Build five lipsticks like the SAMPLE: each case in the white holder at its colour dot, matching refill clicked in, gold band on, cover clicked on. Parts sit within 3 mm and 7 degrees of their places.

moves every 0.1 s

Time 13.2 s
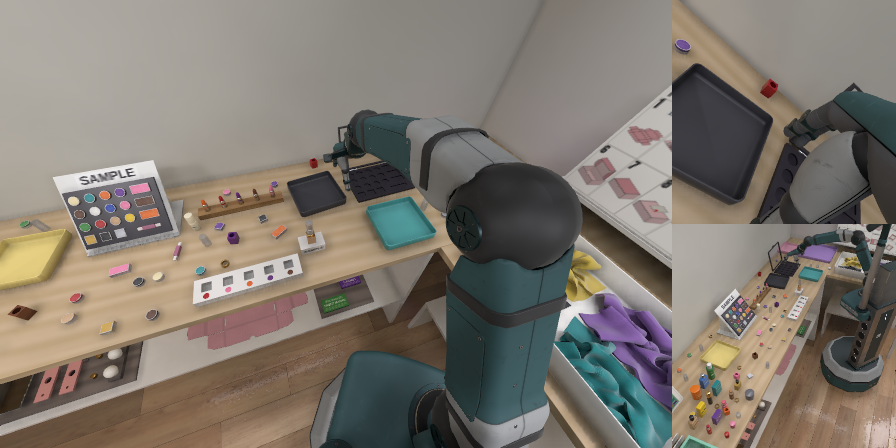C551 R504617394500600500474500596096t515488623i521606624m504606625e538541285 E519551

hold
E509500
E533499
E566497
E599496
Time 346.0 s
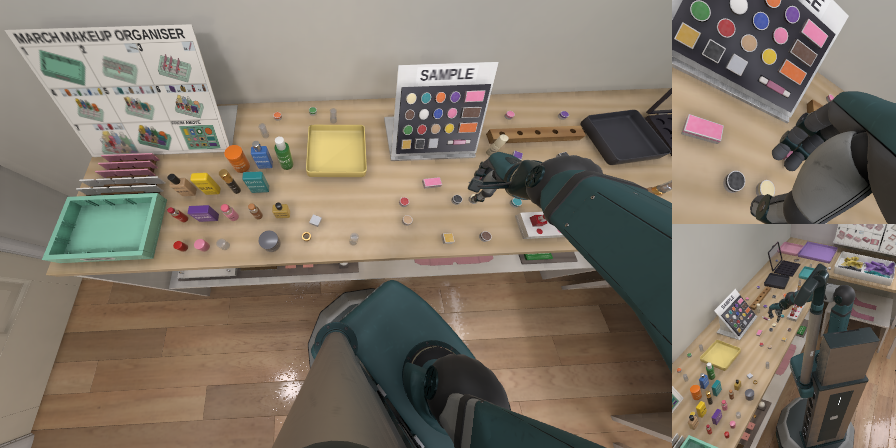C569 R579620319501600500532499595037t515521624i521573625m504573625e548525218 E552569

R445498506500486501500
R443499503500485501500
R441499500500485501500
R441500499500485501500
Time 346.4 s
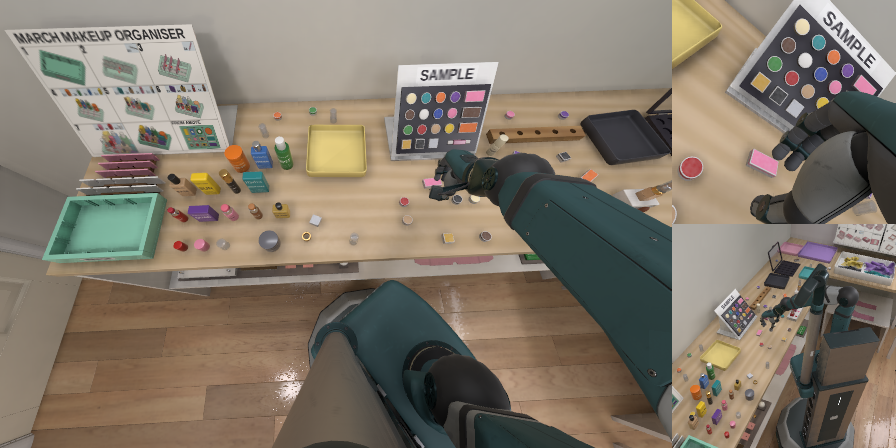C569 R557620320501600500511500599037t515521624i521573625m504573625e547525214 E552569

R443500498500485501500
R443499495500484501500
R443498492500484501500
R442498491500484501500
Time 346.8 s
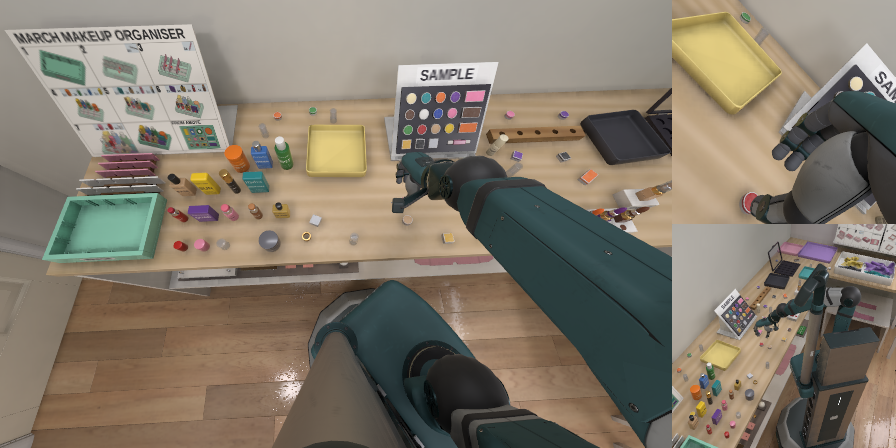C569 R535619318501600500489500599037t515521624i521573625m504573625e549525212 E552569

R442499490500485501500
R443498487500485501500
R444498483500484501500
R445499480500484501500
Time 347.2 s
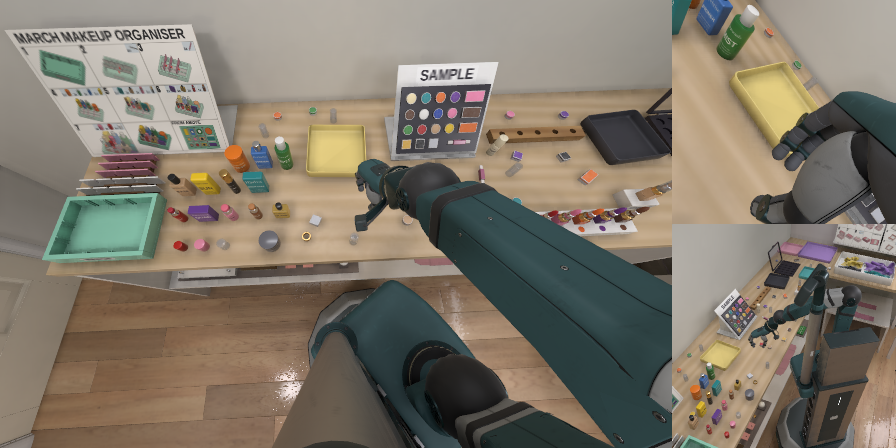C569 R514619312501600501467500594037t515521624i521573625m504573625e551525212 E552569

R446500479500485501500
R446500479500485501500
R446501479500485501500
R447505480500486501500
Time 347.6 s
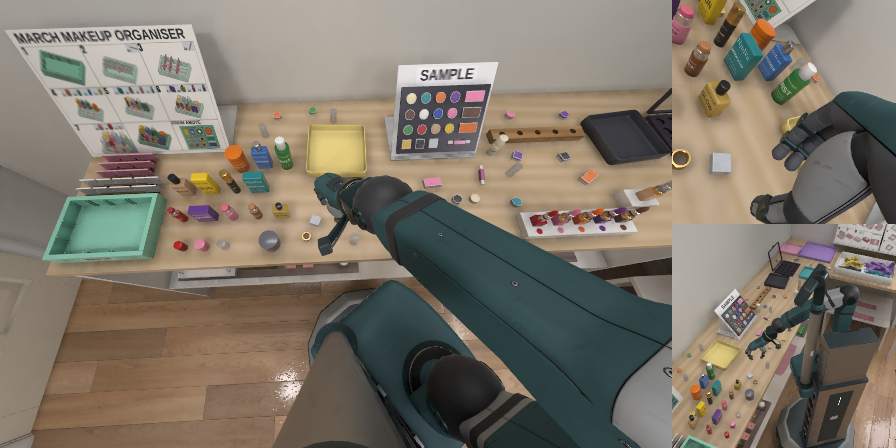C569 R493619305501600501447499585037t515521624i521573625m504573625e552525214 E552569

R450511482500487501500
R460520485500490501500
R471527489500493501500
R483531492500496501500
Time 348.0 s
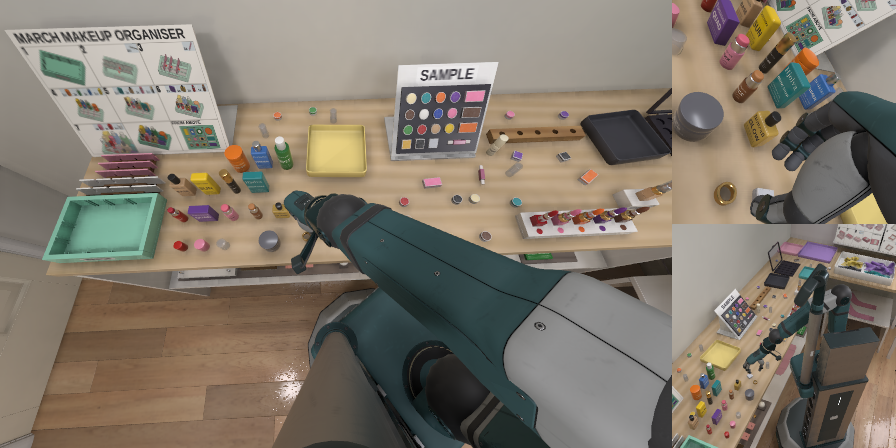C569 R479628300500600501436499577037t515521624i521573625m504573625e547525222 E552569

R492531494
R497528497
R499523499
R499520500
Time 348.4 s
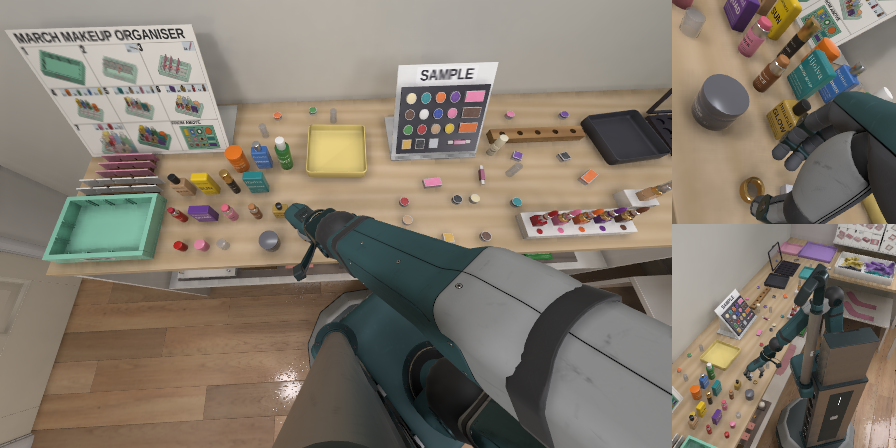C569 R479639299500600501436499577037t515521624i521573625m504573625e541525229 E552569

R499515500
R500510500
R500505499500500500500
R500502499
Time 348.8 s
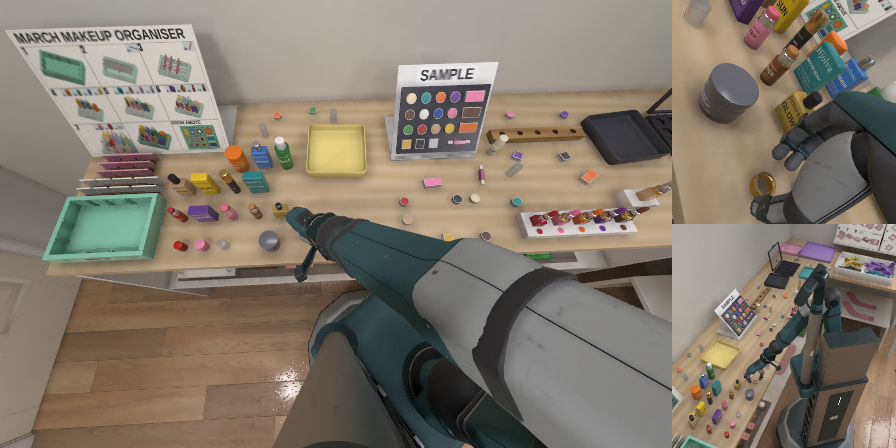C569 R478643299500600501436499577037t515521624i521573625m504573625e538526232 E552569

hold
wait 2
R500501500
R501502500
R501503501
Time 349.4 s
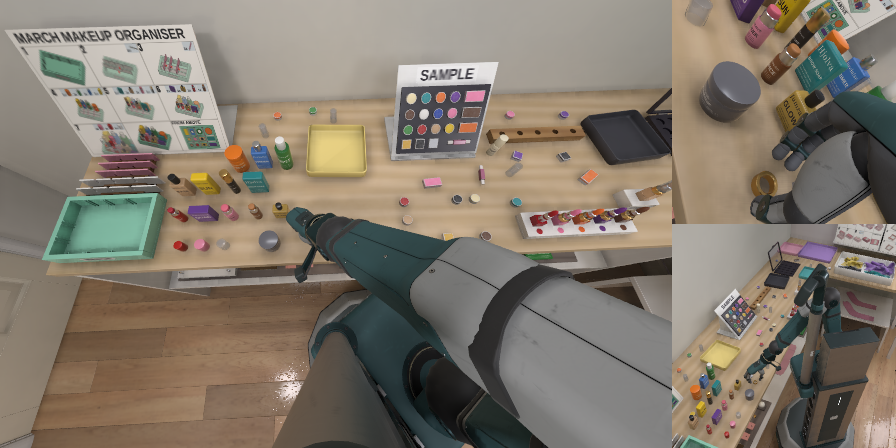C569 R478643299500600501436499577037t515521624i521573625m504573625e538526233 E552569

R501503501
R501504501
R501505500
R501505500
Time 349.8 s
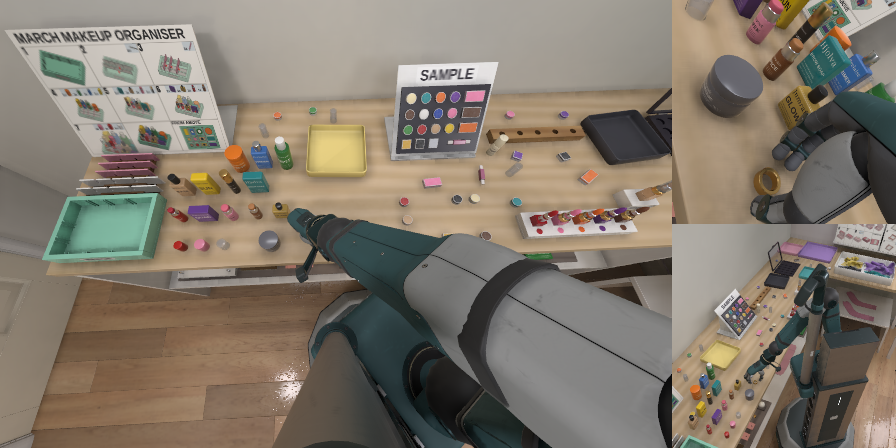C569 R479645299500600501436499577037t515521624i521573625m504573625e537527234 E552569

R501504499
R501503499
R500503500
hold
